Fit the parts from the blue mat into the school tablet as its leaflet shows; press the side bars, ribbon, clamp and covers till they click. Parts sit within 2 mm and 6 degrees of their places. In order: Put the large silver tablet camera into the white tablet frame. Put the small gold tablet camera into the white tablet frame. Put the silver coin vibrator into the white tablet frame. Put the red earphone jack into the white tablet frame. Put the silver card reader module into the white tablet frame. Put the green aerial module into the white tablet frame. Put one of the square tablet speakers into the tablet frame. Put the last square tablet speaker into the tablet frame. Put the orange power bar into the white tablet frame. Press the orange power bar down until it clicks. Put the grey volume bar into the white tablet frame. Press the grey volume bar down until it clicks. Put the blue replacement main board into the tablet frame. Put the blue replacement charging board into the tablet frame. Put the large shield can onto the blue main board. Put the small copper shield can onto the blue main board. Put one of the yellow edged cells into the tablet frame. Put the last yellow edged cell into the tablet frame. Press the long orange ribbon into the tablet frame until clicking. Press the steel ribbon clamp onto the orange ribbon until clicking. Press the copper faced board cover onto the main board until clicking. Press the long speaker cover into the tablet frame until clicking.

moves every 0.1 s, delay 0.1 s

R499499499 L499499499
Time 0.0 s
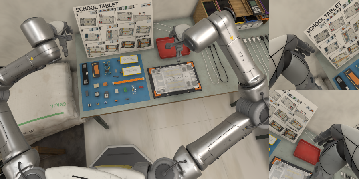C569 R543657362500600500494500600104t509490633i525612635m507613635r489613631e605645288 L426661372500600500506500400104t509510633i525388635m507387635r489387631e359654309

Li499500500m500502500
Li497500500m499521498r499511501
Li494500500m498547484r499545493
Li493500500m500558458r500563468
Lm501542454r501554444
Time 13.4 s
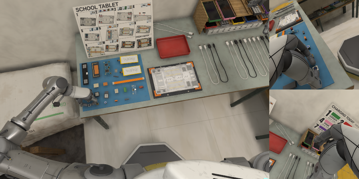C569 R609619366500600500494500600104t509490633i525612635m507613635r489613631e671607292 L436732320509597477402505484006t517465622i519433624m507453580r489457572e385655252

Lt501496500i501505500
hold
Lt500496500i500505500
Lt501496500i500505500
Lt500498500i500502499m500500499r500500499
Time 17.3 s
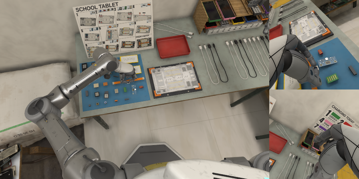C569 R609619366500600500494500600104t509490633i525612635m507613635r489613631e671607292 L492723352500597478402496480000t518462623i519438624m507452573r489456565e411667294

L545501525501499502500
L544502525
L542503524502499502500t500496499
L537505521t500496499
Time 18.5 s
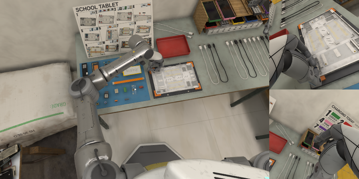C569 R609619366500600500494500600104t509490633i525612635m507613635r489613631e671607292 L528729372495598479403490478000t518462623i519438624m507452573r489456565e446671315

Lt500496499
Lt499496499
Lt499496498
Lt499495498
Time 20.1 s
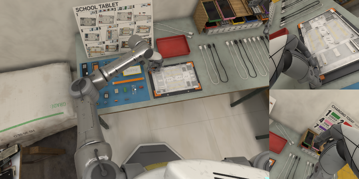C569 R609619366500600500494500600104t509490633i525612635m507613635r489613631e671607292 L527729372495597476403490477000t518462623i519438624m507452573r489456565e446671315

L500503499t499496499
L499501499t499495498
L499501499t499495498
L500500498t499495498
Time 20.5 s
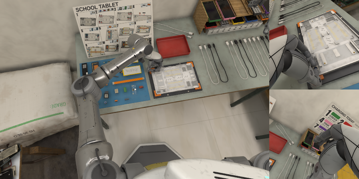C569 R609619366500600500494500600104t509490633i525612635m507613635r489613631e671607292 L527730372497595470403489477000t518462623i519438624m507452573r489456565e448671317

L501500497t499495498
L501500498499499500500t499495498
L500500499496499498500t499495498
L499499500494500496500t499495498
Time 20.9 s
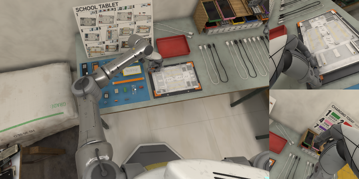C569 R609619366500600500494500600104t509490633i525612635m507613635r489613631e671607292 L528731371497595468403489477000t518462623i519438624m507452573r489456565e449671317

L499500500494500496500t499495498
L499500500496500498500t499495499
L498500499498500499500t499495499
Lt499495499
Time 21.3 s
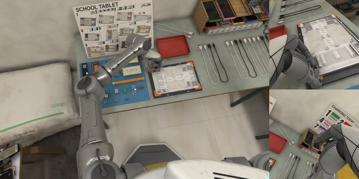C569 R609619366500600500494500600104t509490633i525612635m507613635r489613631e671607292 L528731371501592461403492478000t518462623i519438624m507452573r489456565e452671317

Lt499496499
L499500499t499496499
Lt499495499
Lt499495499
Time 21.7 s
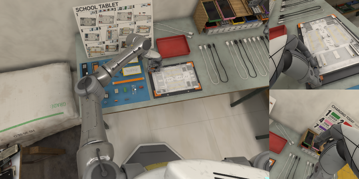C569 R609619366500600500494500600104t509490633i525612635m507613635r489613631e671607292 L528731371501592461403492478000t518462623i519438624m507452573r489456565e452671317

Lt499498499i500502499
Lt500500499i500501500
Lt500501500i500499500
Lt500501500
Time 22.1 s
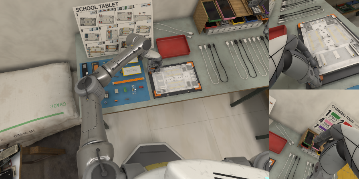C569 R609619366500600500494500600104t509490633i525612635m507613635r489613631e671607292 L528731371501592461403492477000t518462622i519438624m507452573r489456565e452671317

Lt500502501i500498500
Lt500503500i500498500
Lt499504501i499497500
Lt499505501
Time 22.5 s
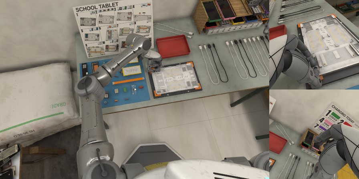C569 R609619366500600500494500600104t509490633i525612635m507613635r489613631e671607292 L528731371501592461403492477002t517463622i519436624m507452573r489456565e452671317

Lt499505501i500499500
hold
L499499499t499504501
L499497499
L499494499
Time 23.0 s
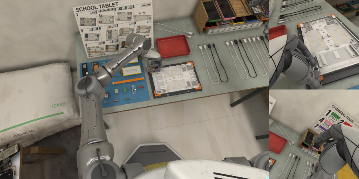C569 R609619366500600500494500600104t509490633i525612635m507613635r489613631e671607292 L528731372501592461403492477007t517466622i519434624m507452573r489456565e452671317

L499491499t500501500i500499500
L497489501t501497500m500500503r500501503
L495488503i500500499m500501505r500501505
L495490503m500501506r500501505
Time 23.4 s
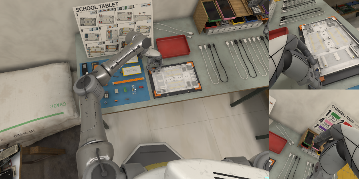C569 R609619366500600500494500600104t509490633i525612635m507613635r489613631e671607292 L527727372502592461403492477007t517467623i519434624m507453575r489456566e451670318

L497494501t500498499m500500504
L499497499r500500502
hold
hold
Lm500500501
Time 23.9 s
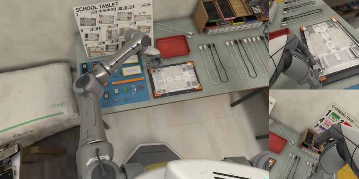C569 R609619366500600500494500600104t509490633i525612635m507613635r489613631e671607292 L526725373502592461403492477004t517464622i519434624m507453580r489457571e451668318

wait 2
L492496494
L483494488501500499500
L472494481502500499500
L463495476503501499500
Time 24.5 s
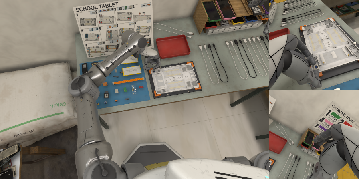C569 R609619366500600500494500600104t509490633i525612635m507613635r489613631e671607292 L522724370502592462403493477004t517464622i519434624m507453580r489457571e446669316

L457496472503501498500
L455497470502501498500e455499472
L454497470501501498500
L454498470501501498500
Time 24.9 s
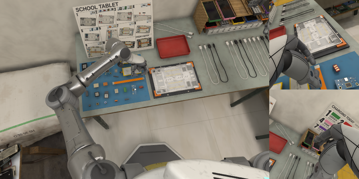C569 R609619366500600500494500600104t509490633i525612635m507613635r489613631e671607291 L503722359504594467402496478004t517464622i519434624m507453580r489457571e425670305

L454499470502500499500
L454499469502500499500
L454499469501501498500
L453499470501501498500
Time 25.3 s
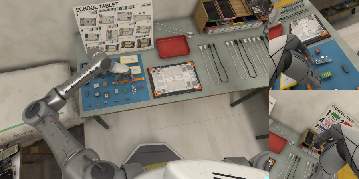C569 R609619366500600500494500600104t509490633i525612635m507613635r489613631e671607292 L483722346506595470402499478004t517464622i519434624m507453580r489457571e407668289

L454500470501501499500e472486463
L454501470502501499500e475484463
L455502471502501499500e478485463
L458503472502501498500e482485466
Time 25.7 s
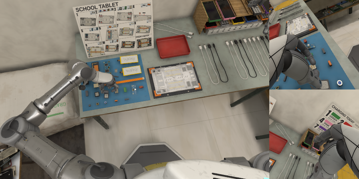C569 R609619366500600500494500600104t509490633i525612635m507613635r489613631e671607292 L462722334507596474402502480004t517464622i519434624m507453580r489457571e393662272

L465503476e487488472
L472504481501501499500
L480505487501501499500
L488505492
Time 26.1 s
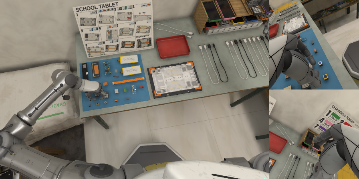C569 R609619366500600500494500600104t509490633i525612635m507613635r489613631e671607292 L448724325509597477402505481004t517464622i519434624m507453580r489457571e386656258

L495503496500500500500
hold
hold
hold
hold
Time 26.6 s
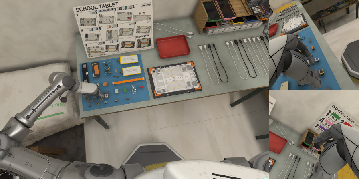C569 R609619366500600500494500600104t509490633i525612635m507613635r489613631e671607292 L446725324510597477402505481004t517464622i519434624m507453580r489457571e385655256

L500499499
hold
L501499499
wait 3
L501506497
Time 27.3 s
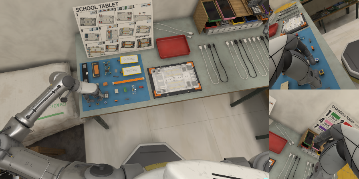C569 R609619366500600500494500600104t509490633i525612635m507613635r489613631e671607292 L446725324510597477402505481004t517464622i519434624m507453580r489457571e385655256

L502512495500501500500
L502513495
L501511496501501501500
L501508497
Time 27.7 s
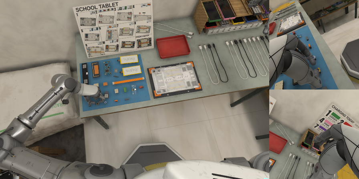C569 R609619366500600500494500600104t509490633i525612635m507613635r489613631e671607292 L447730322509597477402505482004t517464622i519434624m507453580r489457571e386658255

L501505498
L500502499
hold
Lt500499500i499501500
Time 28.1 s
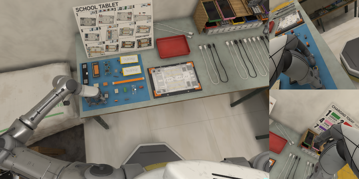C569 R609619366500600500494500600104t509490633i525612635m507613635r489613631e671607292 L447732322509597477402505483004t517464622i519434624m507453580r489457571e386659255

Lt501496500i500505500
hold
Lt501496500i501505500
Lt501496500i501505500
Lt500499500i500501500
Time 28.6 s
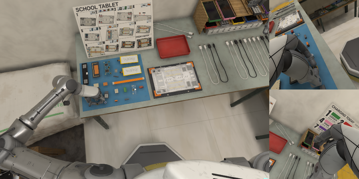C569 R609619366500600500494500600104t509490633i525612635m507613635r489613631e671607292 L447732322509597477402505483000t518461622i519439624m507453580r489457571e386659255

Lt500497499i500503498m500500498r500500498
Lm500500496r500500497
Lt501495498i501504498r500500497
Lm500500497r500500497
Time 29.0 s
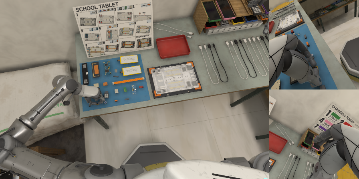C569 R609619366500600500494500600104t509490633i525612635m507613635r489613631e671607292 L447732322509597477402505483000t518461623i519439624m507453578r489457569e386659255

Lm500500497r500499497
Lm500500497
hold
hold
L500498499
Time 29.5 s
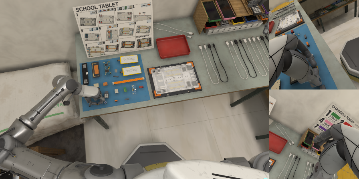C569 R609619366500600500494500600104t509490633i525612635m507613635r489613631e671607292 L447732322509597477402505483000t518461622i519439624m507453574r489456566e386659255

L500496499
L500493499
L501490499
L501489499
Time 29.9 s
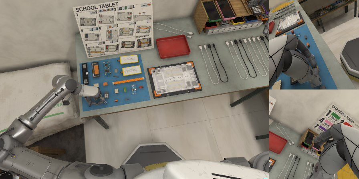C569 R609619366500600500494500600104t509490633i525612635m507613635r489613631e671607292 L447731322509597477402505483000t518460622i519439624m507453573r489456566e386658255

L500490499
hold
hold
hold
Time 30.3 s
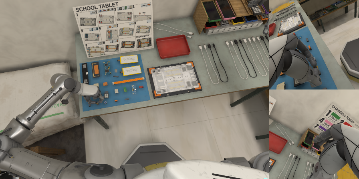C569 R609619366500600500494500600104t509490633i525612635m507613635r489613631e671607292 L447727322509597477402505482000t518460622i519439624m507453573r489456566e385656255

hold
hold
L509496501
L519493504
L531493506500500501500
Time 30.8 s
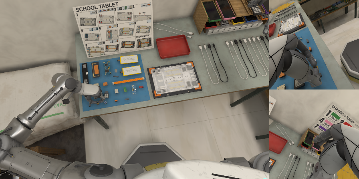C569 R609619366500600500494500600104t509490633i525612635m507613635r489613631e671607292 L449727322509597477402505483000t518460622i519439624m507453573r489456566e386657255

L541494508501499502500
L549495510501499502500e512512527
L552495510
L553496510501499501500
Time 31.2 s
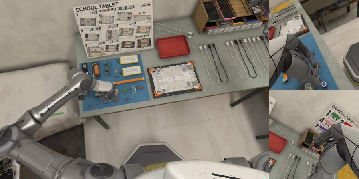C569 R609619366500600500494500600104t509490633i525612635m507613635r489613631e671607292 L468725326506597477402502482000t518460622i519439624m507453573r489456566e389661264

L553497510501499502500
L553497511
L553498510501499501500
L552499510501499501500
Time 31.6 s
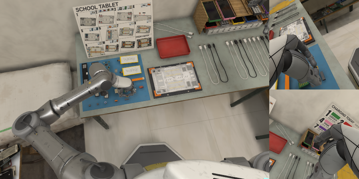C569 R609619366500600500494500600104t509490633i525612635m507613635r489613631e671607292 L491724331504597478402500481000t518460622i519439624m507453573r489456566e399669278

L552499510502499501500
L553500510502499501500
L553501510501499501500
L551502511501499502500
